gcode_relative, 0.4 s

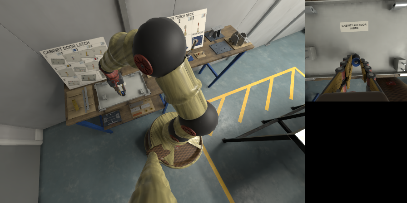R 478 209 61, 0 -1 -100, -9 -100 1, 23. Base. Camera 29 168 755, 35 -18 -92, -44 -90 0

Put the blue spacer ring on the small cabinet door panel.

G91 G1 X-0.3 Y0.6 Z-8.4 A0.0 B0.0 C0.0 S14.0
